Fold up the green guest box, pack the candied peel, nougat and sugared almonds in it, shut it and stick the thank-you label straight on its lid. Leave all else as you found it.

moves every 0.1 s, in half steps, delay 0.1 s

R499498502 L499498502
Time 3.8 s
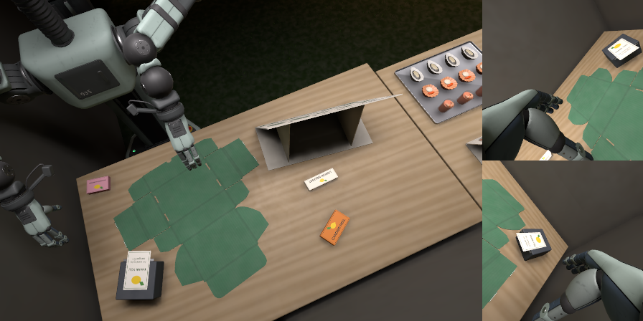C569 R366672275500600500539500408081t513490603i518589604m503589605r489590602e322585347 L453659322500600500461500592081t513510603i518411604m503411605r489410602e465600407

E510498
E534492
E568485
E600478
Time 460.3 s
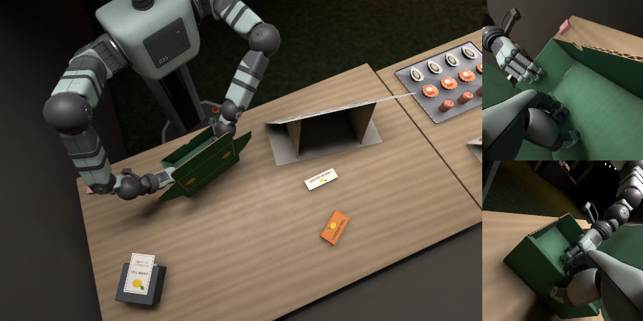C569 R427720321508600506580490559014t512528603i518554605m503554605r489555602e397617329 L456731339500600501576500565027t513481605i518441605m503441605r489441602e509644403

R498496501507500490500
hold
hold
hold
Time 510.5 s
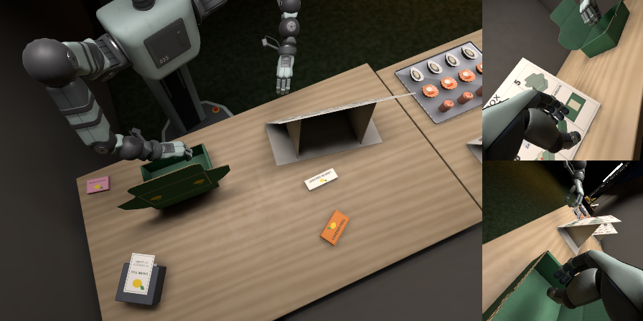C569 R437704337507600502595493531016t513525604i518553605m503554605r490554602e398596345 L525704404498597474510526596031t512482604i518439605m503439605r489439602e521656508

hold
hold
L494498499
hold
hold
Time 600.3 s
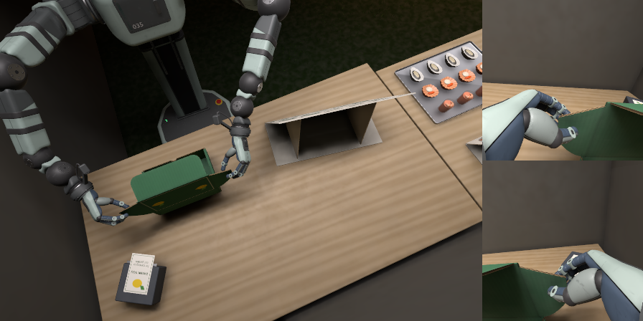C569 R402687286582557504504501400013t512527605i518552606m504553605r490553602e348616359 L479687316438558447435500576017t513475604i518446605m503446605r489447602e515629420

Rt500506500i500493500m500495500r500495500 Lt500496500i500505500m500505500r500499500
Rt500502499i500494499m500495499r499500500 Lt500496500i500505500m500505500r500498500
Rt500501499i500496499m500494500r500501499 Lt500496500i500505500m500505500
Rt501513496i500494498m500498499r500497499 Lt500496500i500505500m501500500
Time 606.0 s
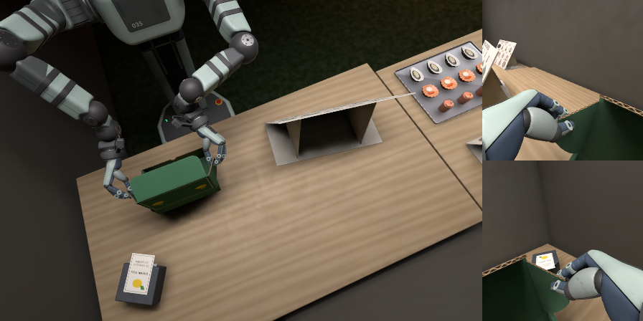C569 R405687300562557447435500424000t513535605i515545606m504546605r490546601e359602363 L467687324490557419401501512000t514465604i518455605m503455605r489453601e493654407

R511500513500504500500t503517493i503489496m500497499 L483498504500496500500i499507497
R512500511500504500500 L483498504500496500500r500501500
R514500511i502486495 L481498502500496500500t501487495m501505498e482512500
R516498510500502500500i500484493 L481500502i500508497
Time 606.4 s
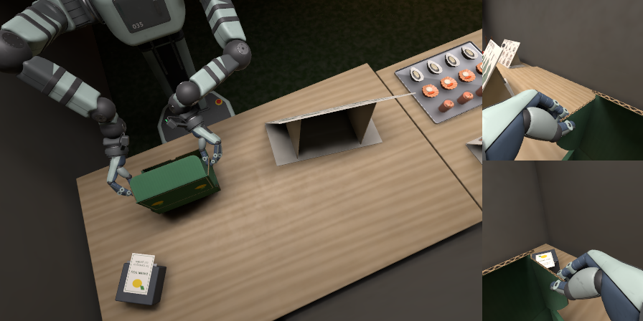C569 R406687302561557445433500426000t513535605i516546606m503546605r490546601e361604362 L464687324493557418400500509000t514466604i517454605m503455604r489453602e487661406

R518498510500504500500t501516494 L481500502500498500500r500501500
R518498510i500485494 L484500500500498500500
R518498510 L484498500e490502498
R519500508500500498500t498516493i498484493m500498499 L484498500t499487495i499507498m500504498r500501500
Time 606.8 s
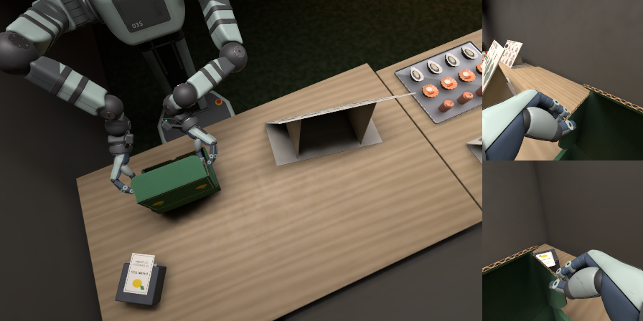C569 R409687303559558443431500428000t515535605i518547607m504545605r490546601e365605362 L461687323495557418400501506000t515466604i518453605m504456604r489454602e484663406

R519500508 L484498498500500500500
R517500508 L486498499e498494498
Rt495516493i493480491 Lt498488495i500510496r500501500
hold
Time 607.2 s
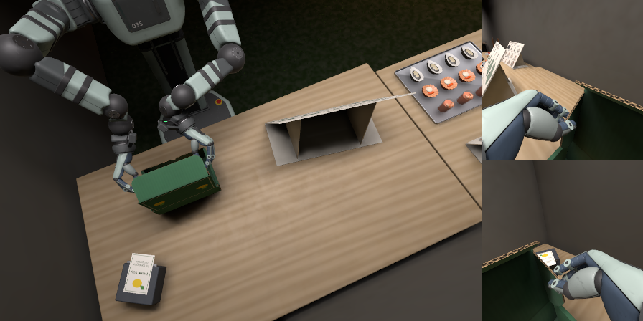C569 R410687304559557443430500429000t518534605i525548607m503544604r490546601e367606362 L459687322497557418400501505001t515466604i517450606m503454605r489455602e482664406

hold
Rt498515494i499482493 Lt497489495i500511496r500501500
Rt500515494i501483494m501496498
R506502510 L494502507
R505504513498498498500 L491504510498504502500
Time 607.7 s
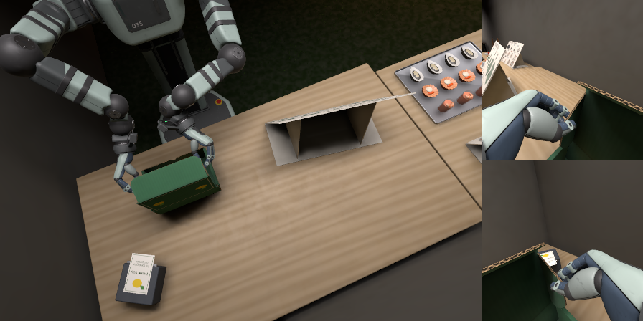C569 R411687304559557443430500428000t513535604i516549607m503547605r490546601e367606362 L459687322497557418400501505001t515466604i518451606m503454605r489456602e483664406

R502506517497498497500 L489506514496504499500
R502508519497498497500 L488508516494502499500t496489495r500501500
R501510521497498497500t499514495i499481493 L488510518494502499500
R499512520495498497500 L490510518494504499500
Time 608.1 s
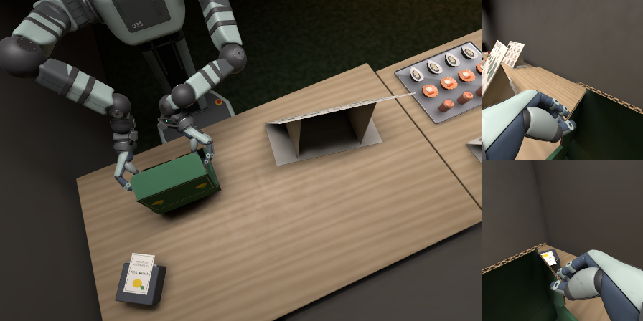C569 R410688306559555441430499429001t513535604i517550607m504547605r490546601e368607361 L459688324497555416400502505001t515466604i519451606m503455605r489456602e483666407

R499514520495496497500 L490512518496504499500
R499514520497496497500t500515494i503483494m500496499 L490514516496504499500
R498514518497498497500 L488514516496504499500
R498516518497498497500 L491516514497504497500
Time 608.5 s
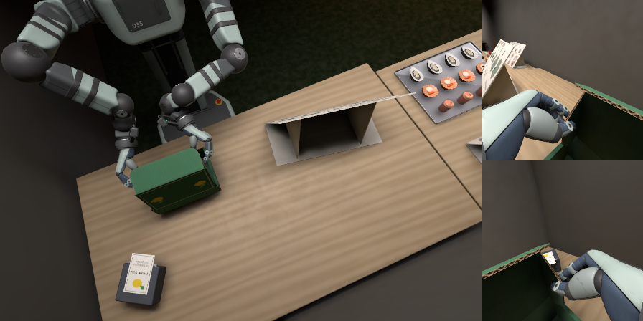C569 R410690308561551439431497428001t512534605i513549607m504547605r490546601e368611360 L458690327497552414400503505001t514466604i519451606m503455605r489457602e485667408

R500514518497498497500t499515494i500481493m500496498 L490516516497504497500t496488496i499510497r500501500
R500514516497498497500 L490518516496504499500
R502514517495496497500 L491518514496504499500
R502512517495496497500t495516494i493480492m500499500 L491518512496504499500
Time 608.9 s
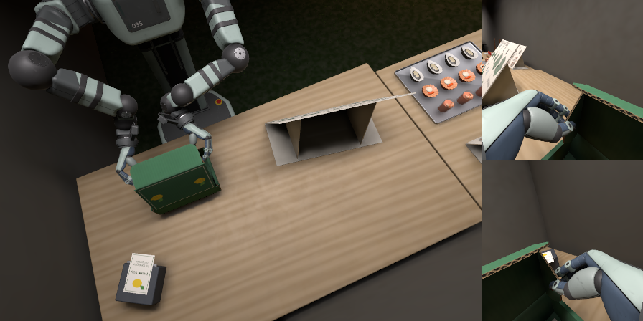C569 R408693311561548437431495428000t516534605i523549607m504545605r490546601e368616359 L456692330498548412400506505002t514467604i519450606m503455605r489458602e486668409

R505510515496496499500 L491516510498504500500
R503508513496498499500t499516494m500498499 L494512509498504500500t497489495i498513495r500501500
Li498515495m500504498
L499506504
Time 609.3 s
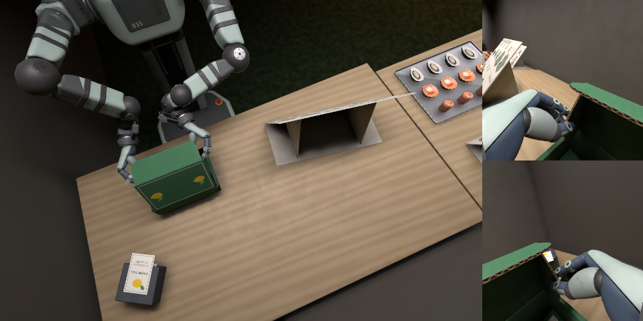C569 R407695313562546436431494428000t513535605i521549607m504544605r490546601e368622358 L455695332498545411400507506002t512466604i520449607m503455605r489458602e486668409

Rt499515494 Lt499488495i498512495r500501500
hold
hold
R506502508498496500500 L495506503500504498500t500488495i498515494r500501500
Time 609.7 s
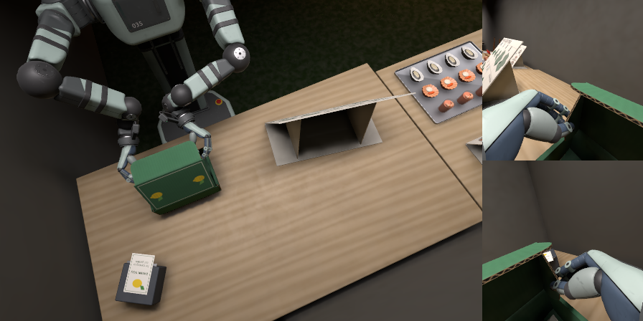C569 R407695313562545436431494428000t514535605i521549607m504544604r490546601e368623358 L455695332497544410400507506001t512467604i519450606m503456604r489459602e486668410

R506506510 L495508505
R506510512496496499500 L494512507498502500500i498512496m501502499
R503514513497496497500 L494516509496502499500r501501499
R503518515497496497500 L494516509497504497500i497513495
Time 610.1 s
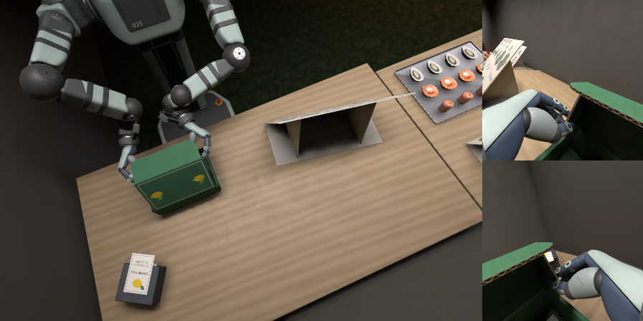C569 R407697314563543436432492427000t514535605i521549607m504544604r490546601e367625357 L455696333498543410401508506001t513466604i519450606m503456604r489460602e486667409

R503518515496496499500 L496516509497504497500i498516494
R503518515494496499500 L496516509497504497500
R503516515494496499500 L496516507497504497500
R503516515496494499500e496516499 L496516507497504497500i500512496r500499500
